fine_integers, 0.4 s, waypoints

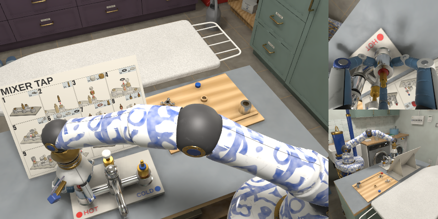R 368 518 63, 1 0 -100, 94 34 1, 38, tips 0 -27 132, 23 15 133, -23 14 133. Base. Camera -121 432 853, 64 -22 -73, -35 -94 -3
36845,51807,6273,18006,25654,124,3829,0,-2701,13197,2348,1473,13254,-2286,1382,13269,0,0,0

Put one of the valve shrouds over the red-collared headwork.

36827,51802,6083,18003,25658,81,4542,0,-3131,13181,2680,1687,13262,-2635,1574,13280,3,-2,0
